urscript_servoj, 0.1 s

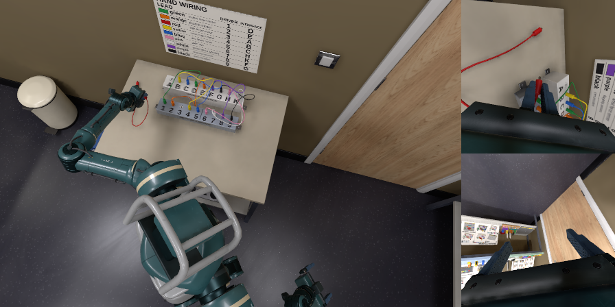R joints 79 88 -109 136 -160 49 -103, 410 -329 99, 71 0 -71, 0 100 0, 110. L joints 89 143 -108 101 86 -32 -108, 117 722 110, 48 42 -77, 76 24 61, 12. Torso joints 393. Base. Camera 95 -113 1344, 19 30 -93, 89 -46 3
servoj([1.3792, 1.5413, -1.9030, 2.3765, -2.7954, 0.8590, -1.7946]) # right
rq_move(0) # right
servoj([1.5616, 2.4904, -1.8890, 1.7662, 1.5085, -0.5540, -1.8914]) # left
rq_move(227) # left
set_torso([0.393])
set_base([0.000, 0.000, 0.0000])

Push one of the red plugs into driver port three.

servoj([1.3763, 1.5392, -1.9056, 2.3733, -2.8004, 0.8564, -1.7906]) # right
servoj([1.5385, 2.5057, -1.8761, 1.7912, 1.5868, -0.5731, -1.7889]) # left
rq_move(255) # left
set_base([0.000, 0.000, -0.0003])
